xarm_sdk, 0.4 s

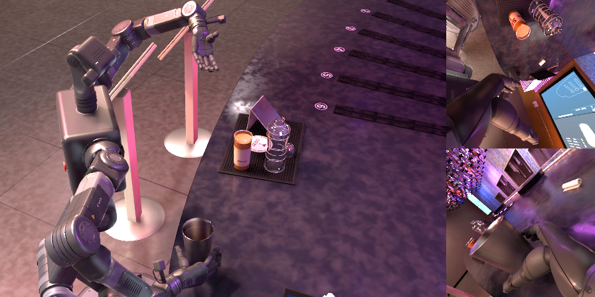R 225 -409 1065, 36 92 -15, 93 -37 0, 96, tips 15 -12 123, 21 106 124, 4 106 125, -13 107 122, -28 104 102. L 440 112 1429, 5 -96 27, 10 27 96, 96, tips 15 12 123, 21 -106 124, 4 -106 125, -13 -107 122, -28 -104 102. Camera -56 -1394 2239, 27 75 -61, 95 -31 3
right.set_servo_cartesian([225.4, -409.5, 1065.2, -179.7, -81.5, 68.3])
right.set_gripper_position(850)
right.move_thumb(15.0, -12.0, 123.1)
right.move_index(21.1, 105.7, 124.2)
right.move_middle(4.0, 106.2, 125.3)
right.move_ring(-12.5, 106.7, 121.6)
right.move_little(-28.1, 104.4, 102.2)
left.set_servo_cartesian([440.1, 112.1, 1429.3, 74.2, 6.6, 1.2])
left.set_gripper_position(850)
left.move_thumb(15.1, 12.0, 123.1)
left.move_index(21.1, -105.7, 124.2)
left.move_middle(4.0, -106.2, 125.3)
left.move_ring(-12.6, -106.9, 121.5)
left.move_little(-28.2, -104.4, 102.2)

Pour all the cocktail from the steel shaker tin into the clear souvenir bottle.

right.set_servo_cartesian([231.8, -394.8, 1064.8, -180.0, -81.5, 68.6])
right.move_thumb(14.9, -11.9, 123.1)
right.move_index(21.1, 105.6, 124.3)
right.move_middle(3.9, 106.2, 125.3)
right.move_ring(-12.6, 106.7, 121.6)
left.set_servo_cartesian([439.9, 112.1, 1429.2, 74.2, 6.6, 1.2])
